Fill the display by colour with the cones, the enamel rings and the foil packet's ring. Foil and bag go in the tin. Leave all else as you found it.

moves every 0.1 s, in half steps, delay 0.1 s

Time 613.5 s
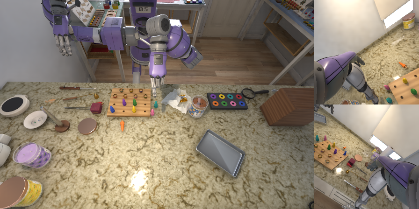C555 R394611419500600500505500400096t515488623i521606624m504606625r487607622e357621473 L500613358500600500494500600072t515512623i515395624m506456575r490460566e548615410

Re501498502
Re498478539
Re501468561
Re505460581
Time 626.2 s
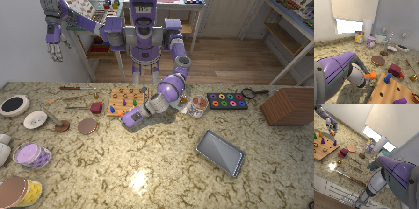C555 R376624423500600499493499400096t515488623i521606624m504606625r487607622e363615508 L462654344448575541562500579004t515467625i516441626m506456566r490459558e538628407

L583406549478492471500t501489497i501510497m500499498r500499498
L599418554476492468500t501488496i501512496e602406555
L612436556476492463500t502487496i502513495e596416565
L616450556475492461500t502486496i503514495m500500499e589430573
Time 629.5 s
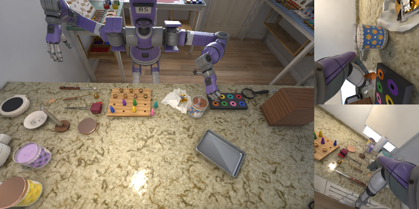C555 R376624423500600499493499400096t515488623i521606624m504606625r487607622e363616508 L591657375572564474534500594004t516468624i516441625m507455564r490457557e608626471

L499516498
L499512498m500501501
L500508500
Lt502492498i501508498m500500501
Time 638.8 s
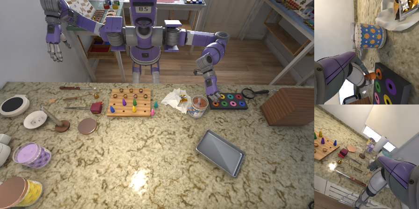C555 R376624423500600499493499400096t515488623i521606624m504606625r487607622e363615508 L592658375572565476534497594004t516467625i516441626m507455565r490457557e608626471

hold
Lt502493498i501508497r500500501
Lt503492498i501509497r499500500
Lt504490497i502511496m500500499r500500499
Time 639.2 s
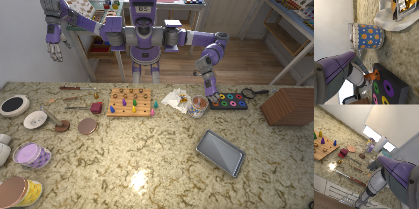C555 R376624423500600499493499400096t515488623i521606624m504606625r487607622e363615508 L591660375572565476534498594004t514467624i516441626m507455565r490457557e608626471

Lt504488497i502513496
L500500500t503486496i502514495m500500498
L500498500t503486496
hold
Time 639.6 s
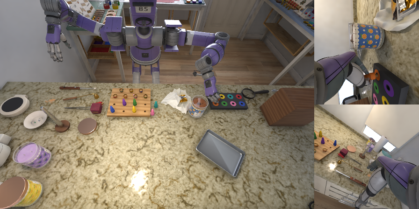C555 R376624423500600499493499400096t515488623i521606624m504606625r487607622e363615508 L591659375572565476534497594004t515467624i516442626m507455564r490457556e608626471

L497500499t503490497i502510497
L497502499t502494498i501506498
L497506499m499500501
Lr500500501
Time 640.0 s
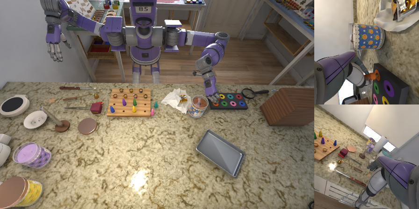C555 R376624423500600499493499400096t515488623i521606624m504606625r487607622e363615508 L591659375572565476534497594004t515467624i516441626m507455563r490457556e608626470

Lt503492498i501508498
Lt503490498i501509497
Lt504489497i502511496r500500499
Lt504487496i502513495m500500499
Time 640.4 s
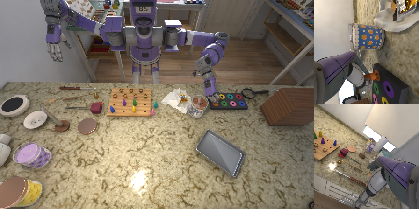C555 R376624423500600499493499400096t515488623i521606624m504606625r487607622e363615508 L591660375572565476534498594004t515467624i516441626m506455564r490457557e608626470

L501504497t504485496i502514495
hold
L500504496t504486496
hold
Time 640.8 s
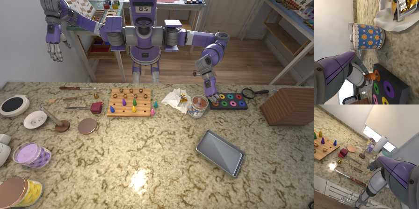C555 R376624423500600499493499400096t515488623i521606624m504606625r487607622e363615508 L591660375572565476534497594004t514467624i516442625m506455563r490457556e608626470

hold
L501506497
hold
Lt506486495
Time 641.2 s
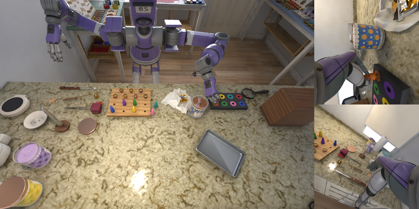C555 R376624423500600499493499400096t515488623i521606624m504606625r487607622e363615508 L591660374572565476534497594004t514467624i516442625m506455563r490457556e608626469

L500504500
hold
hold
L500500500
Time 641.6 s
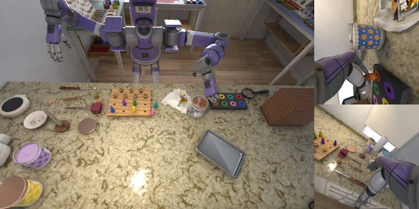C555 R376624423500600499493499400096t515488623i521606624m504606625r487607622e363615508 L591660374572565476534497594004t514467624i516442625m506455563r490457556e608626469

L501496502t507486496
L503492501
L502490499t503490497i501508497
Lt499493499i500505499
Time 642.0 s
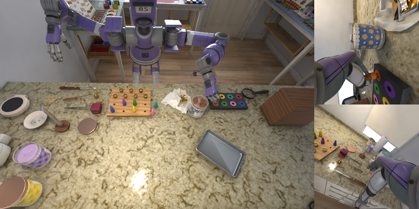C555 R376624423500600499493499400096t515488623i521606624m504606625r487607622e363615508 L591659374572565476534497594004t518467624i516442625m506455563r490457556e608626470

Lm500500501r500500501
Li501506498
Lt499494498m500500502
L501500502
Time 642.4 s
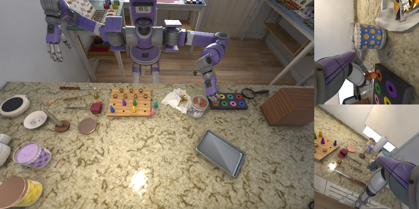C555 R376624423500600499493499400096t515488623i521606624m504606625r487607622e363615508 L591658374572565476534497594004t517467625i516441626m506455563r490457557e608626470

L504498503
L507498505
L506498503
hold
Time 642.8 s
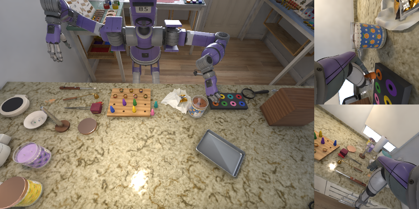C555 R376624423500600499493499400096t515488623i521606624m504606625r487607622e363615508 L592658375572565476534497594004t517467624i516441625m506455565r490457557e608626471

hold
hold
L500504500
L500506500
L500508500
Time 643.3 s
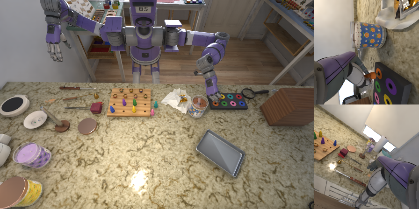C555 R376624423500600499493499400096t515488623i521606624m504606625r487607622e363615508 L592658375572565476534497594004t517467624i516441625m506455565r490457557e608626471

L500508500
L500508500
L500510500
Lt500492498i501509498
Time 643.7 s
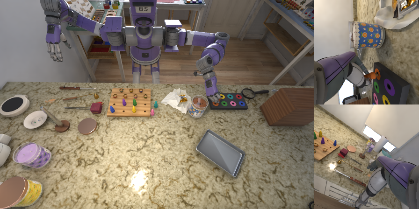C555 R376624423500600499493499400096t515488623i521606624m504606625r487607622e363615508 L592659375572565476534497594004t516467624i516441625m506455565r490457557e608626471

L500508500t501491498i501510497m500500499
Lt502490497i502512496r500500499
Lt503488496i502513495
Lt503486496i502515495m500500499
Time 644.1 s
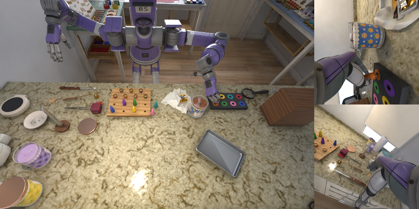C555 R376624423500600499493499400096t515488623i521606624m504606625r487607622e363615508 L592660375572565476534498594004t515467624i516441626m506455564r490457557e608627471

L503502501
L503498501
hold
L500502500t502488497i502512496
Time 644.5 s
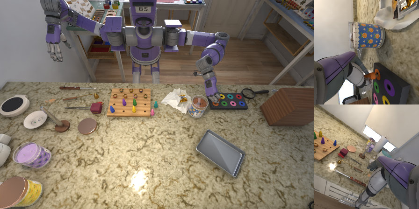C555 R376624423500600499493499400096t515488623i521606624m504606625r487607622e363615508 L592659375572565476534497594003t516467624i516441626m506455563r490457556e608626471

Lt501493498i501508497
L498502501t501494498i501506498
L498500501t501492498i501508498m500500501r500500501
L497500499t501490497i501509497
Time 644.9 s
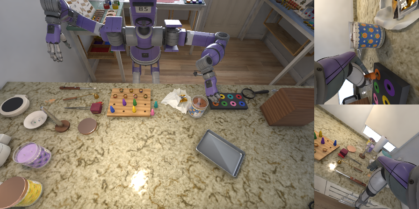C555 R376624423500600499493499400096t515488623i521606624m504606625r487607622e363615508 L592659375572565476534497594004t516467624i516441625m506455563r490457556e608626471

Lt501492498i501508497m500500499r500499500
L498502501t501494499i501507498m501500500r499500500
L498500501t501494498m500500501
L497500499r500501501
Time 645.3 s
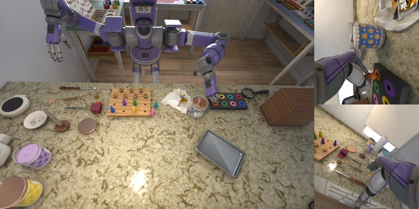C555 R376624423500600499493499400096t515488623i521606624m504606625r487607622e363615508 L592659375572565476534497594004t516467624i516441625m507455563r490457556e608626470

L497500499
hold
L498500501
hold
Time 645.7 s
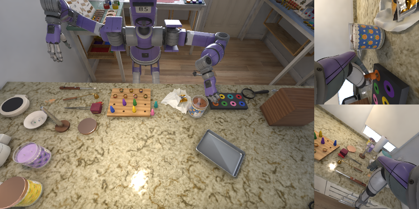C555 R376624423500600499493499400096t515488623i521606624m504606625r487607622e363615508 L591659375572565476534497594004t516467624i516441626m506455564r490458557e608626470

hold
hold
L500502500
L500504500
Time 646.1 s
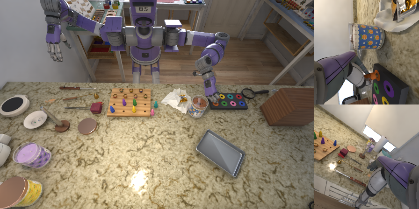C555 R376624423500600499493499400096t515488623i521606624m504606625r487607622e363615508 L591659375572565476534497594004t516468624i516441626m506455564r490458557e608626470

L502504499
L502504499
hold
L500502500
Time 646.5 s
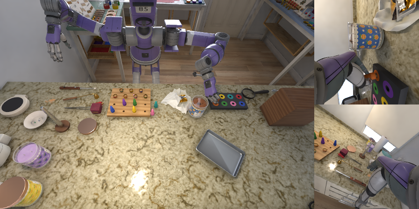C555 R376624423500600499493499400096t515488623i521606624m504606625r487607622e363615508 L591660375572565476534497594004t516467624i516441626m506455564r490458557e608627470

hold
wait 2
L500508500t500497499i500504499
L497514499t499500500i500501500
Lt500501500i500499500
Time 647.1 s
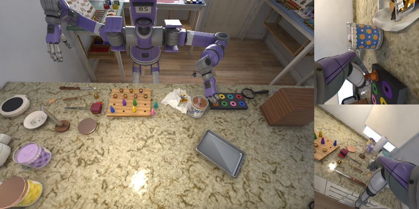C555 R376624423500600499493499400096t515488623i521606624m504606625r487607622e363615508 L591662375572565476534497594005t516468624i516441626m506455564r490458557e608627470

Lt500502500i500498500
L500500500t501502500i500498500
L500496500t501503500i500497500
L501480502t500506500i499492500m500500502r500501503
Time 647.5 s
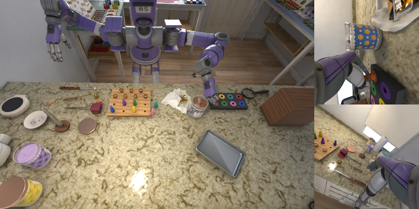C555 R376624423500600499493499400096t515488623i521606624m504606625r487607622e363615508 L591662375572565476534497594008t516470624i516439626m506455565r490458557e608627470

L498460501t499505500m500499504r500501505
L491436500500498504500t499502500m500501506r500502506
L477422499503496510500t499500500i500499499m500500504r500501505
L445418500506492515500r500501504
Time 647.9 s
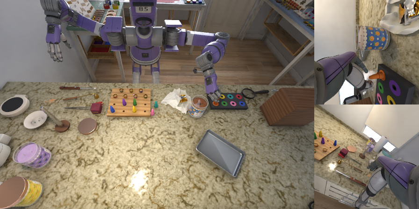C555 R376624423500600499493499400096t515488623i521606624m504606625r487607622e363615508 L590652375571567477533498594017t515475624i515431626m506456569r490460563e608625469

L414420500506490520500m500500502
L391430499507488521500e465446417
L384446499508488523500m500500502
L379458499506488524500m500500502
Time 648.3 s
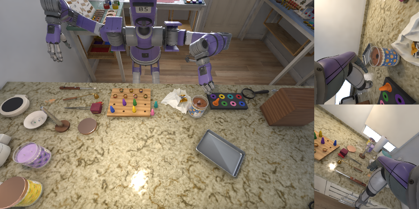C555 R376624423500600499493499400096t515488623i521606624m504606625r487607622e363616508 L570637375562577485526498596016t515475624i515432625m507456572r490460566e603617456

L378470497505488527500
L373476495504486529500e436458423
L371484496505486531500m500501501e433462429
L373488495505486531500e431472435
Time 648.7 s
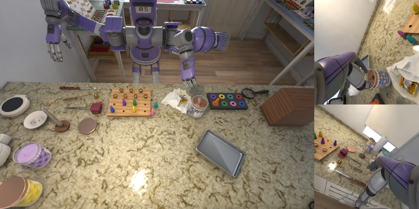C555 R376624423500600499493499400096t515488623i521606624m504606625r487607622e363616508 L544631375546588493518499598016t515475624i515432625m507456573r490460566e591608439

L368492495504484532500e425478436
L369496497502484533500e424482443
L376498496502486533500e432490453
L377498495500486534500e429494456
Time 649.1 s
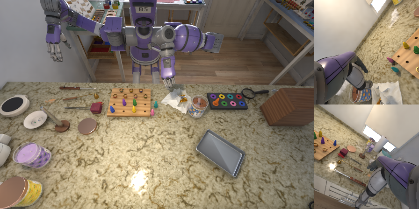C555 R376624423500600499493499400096t515488623i521606624m504606625r487607622e363616508 L515630375525597500507499600015t515475624i515432625m507457574r490460566e576603426

L375500494500486534500e426498458
L376506498499486532500e427506462
L376514501497484533500e428508466
L373520504496484534500e425510470
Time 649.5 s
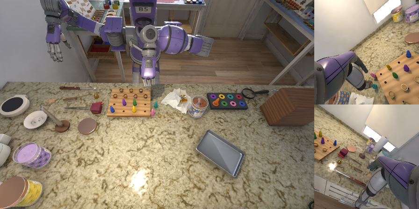C555 R376624423500600499493499400096t515488623i521606624m504606625r487607622e363616508 L488631374501600501496499600015t515475624i515432625m507457574r490460566e560602417

L376524505496486531500e427516473
L373528504495488530500e419520475
L379534503495488530500e422522481
L386542502494488528500
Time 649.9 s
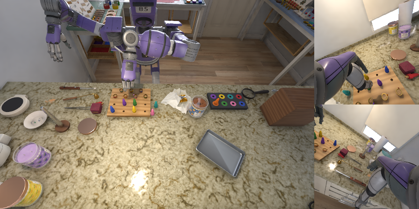C555 R376624423500600499493499400096t515488623i521606624m504606625r487607622e363615508 L460636375479598498486499599015t515475624i515432625m507457574r490460566e543605411

L386554502494488526500
L400566499493488522500e432542491
L416576500495490521500e442526497
L444570498495494516500e465524498
